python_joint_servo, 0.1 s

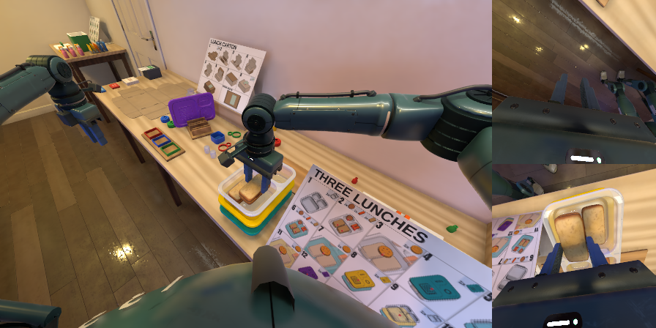R joints 94 12 -99 92 93 -82 -64, 433 11 189, 0 0 -100, 60 80 0, 45. L joints 86 56 -80 50 84 -94 -24, 536 525 220, 0 1 -100, -31 -95 0, 25. Torso joints 447. Base. Head 6 45. Camera 111 8 578, 71 7 -70, 10 -100 0
right.servo_j([1.637, 0.216, -1.727, 1.606, 1.629, -1.430, -1.115])
right.gripper.move(0.045)
left.servo_j([1.502, 0.972, -1.404, 0.878, 1.465, -1.635, -0.416])
left.gripper.move(0.025)
torso.move(0.447)
base.move(0.000, 0.000, 0.000)
head.move(0.099, 0.779)

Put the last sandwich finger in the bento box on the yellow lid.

right.servo_j([1.616, 0.223, -1.740, 1.608, 1.607, -1.414, -1.117])
right.gripper.move(0.041)
